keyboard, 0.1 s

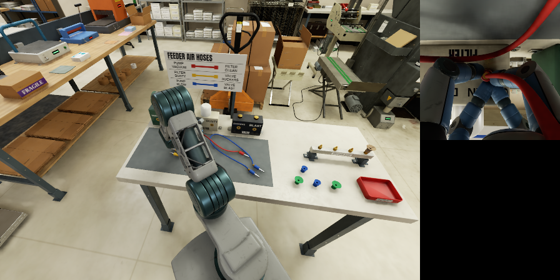R -75 645 746, 17 46 87, -63 -63 45, 16, tips 0 -24 158, 12 0 153, 0 11 152, -5 0 150. Base. Head -27 46. Camera 706, 0 72 69, 100 0 0

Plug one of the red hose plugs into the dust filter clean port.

> x12 thumb 0 -12 6 index 17 0 9 middle 0 16 9 ring -16 0 9
